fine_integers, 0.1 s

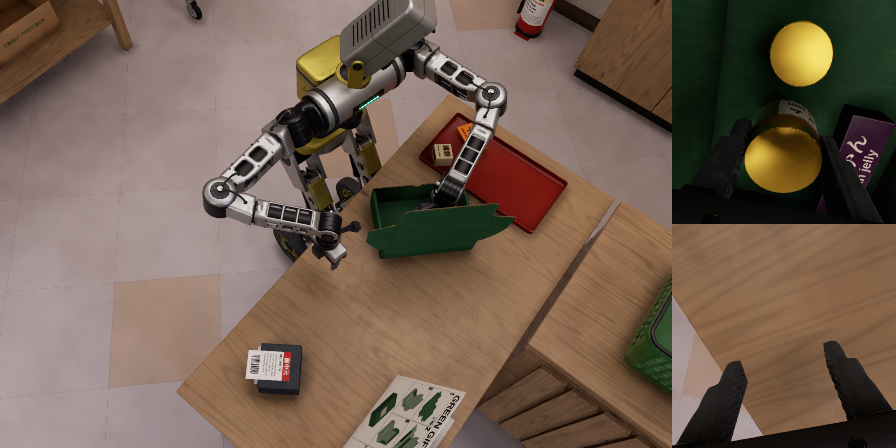R 336 -335 872, 0 0 -100, 100 0 0, 60. L 459 -7 867, 0 0 -100, -84 55 0, 51. Base. Camera 817 -807 2448, -31 32 -90, 65 76 5
33611,-33489,87152,-22213,-22172,46,6044,45917,-692,86711,-14980,27607,3,5050,0,0,0

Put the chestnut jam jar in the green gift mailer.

33605,-33489,87135,-22214,-22166,38,6044,45991,-629,84341,-14983,27592,-56,4448,-10,-9,-1
